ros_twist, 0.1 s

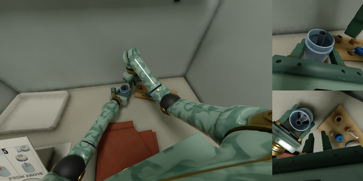R 545 -189 110, 1 0 -100, 32 -95 0, 22. L 578 -140 41, 70 -65 -30, -68 -74 0, 63. Base. Camera 125 -30 600, 58 -25 -77, -39 -92 0

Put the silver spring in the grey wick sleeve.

right_twist: {linear: {x: -0.093, y: -0.169, z: -0.050}, angular: {x: -0.02, y: -0.08, z: 0.38}}
right_gripper: {position: 0.022}
left_twist: {linear: {x: 0.000, y: 0.000, z: 0.000}, angular: {x: 0.00, y: 0.00, z: 0.00}}
left_gripper: {position: 0.053}
cmd_vel: {linear: {x: 0.000, y: 0.000}, angular: {z: 0.00}}
